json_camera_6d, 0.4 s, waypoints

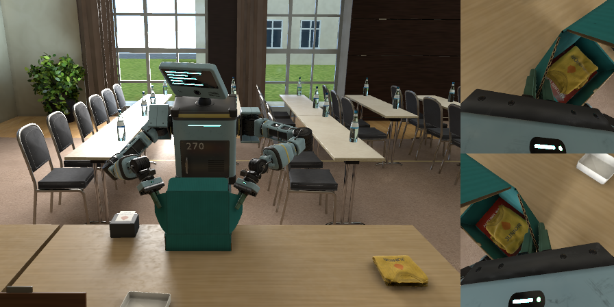R -311 229 1769, 48 85 -21, -65 18 -74, 7. L 27 234 1774, -48 85 -22, -66 -20 72, 7. Base. Camera 941, 1 -96 -29
{"right": {"position": [-0.311, 0.229, 1.769], "rotation": [0.590, -0.491, -0.641, -0.650, 0.181, -0.738], "gripper": 0.007}, "left": {"position": [0.027, 0.234, 1.774], "rotation": [-0.568, -0.492, -0.659, -0.665, -0.197, 0.720], "gripper": 0.007}, "base": [0.000, 0.000, 0.000]}

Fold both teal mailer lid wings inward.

{"right": {"position": [-0.304, 0.227, 1.775], "rotation": [0.481, -0.460, -0.746, -0.790, 0.140, -0.597], "gripper": 0.008}, "left": {"position": [0.021, 0.232, 1.779], "rotation": [-0.453, -0.468, -0.759, -0.802, -0.157, 0.576], "gripper": 0.008}, "base": [0.000, 0.000, 0.000]}
